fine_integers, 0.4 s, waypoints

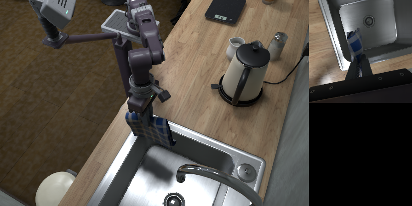R 414 -490 1083, 8 -11 -99, 0 -99 11, 9. Camera 645 -819 1807, -28 46 -84, 89 44 -5
41384,-49005,108276,30247,18,1145,889

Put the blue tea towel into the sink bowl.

46145,-54198,103316,28110,21,2939,451
